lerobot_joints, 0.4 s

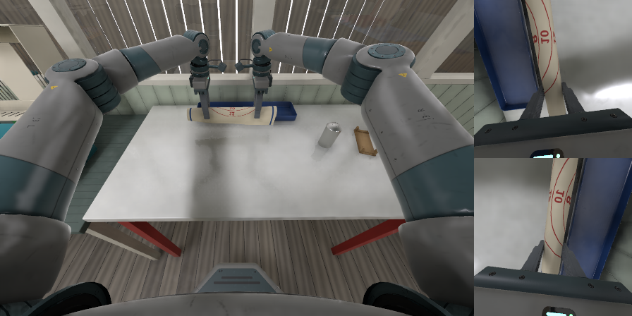R joints 100 12 -101 56 -77 88 -48, 765 -89 929, 0 0 -100, 100 1 0, 44. L joints 96 18 -91 61 95 -93 -46, 759 135 929, 0 0 -100, -100 -1 0, 44. Torso joints 614. Base. Head 0 49. Camera 136 0 1336, 66 0 -76, 0 -100 0
{"right_j1.pos": 99.9, "right_j2.pos": 11.9, "right_j3.pos": -101.0, "right_j4.pos": 56.2, "right_j5.pos": -77.3, "right_j6.pos": 87.7, "right_j7.pos": -47.7, "right_grip.pos": 34, "left_j1.pos": 95.9, "left_j2.pos": 18.0, "left_j3.pos": -91.4, "left_j4.pos": 61.1, "left_j5.pos": 94.6, "left_j6.pos": -92.9, "left_j7.pos": -46.1, "left_grip.pos": 34, "t1.pos": 614.3, "forward.pos": 0.0, "left.pos": 0.0, "turn_left.pos": 0.0, "pan.pos": 0.0, "tilt.pos": 48.8}

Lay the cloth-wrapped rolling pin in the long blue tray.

{"right_j1.pos": 100.7, "right_j2.pos": 11.8, "right_j3.pos": -100.6, "right_j4.pos": 56.0, "right_j5.pos": -76.8, "right_j6.pos": 88.6, "right_j7.pos": -47.6, "right_grip.pos": 28, "left_j1.pos": 96.5, "left_j2.pos": 17.8, "left_j3.pos": -91.0, "left_j4.pos": 60.9, "left_j5.pos": 94.9, "left_j6.pos": -93.8, "left_j7.pos": -46.5, "left_grip.pos": 28, "t1.pos": 614.4, "forward.pos": 0.0, "left.pos": 0.0, "turn_left.pos": 0.0, "pan.pos": 0.0, "tilt.pos": 48.7}
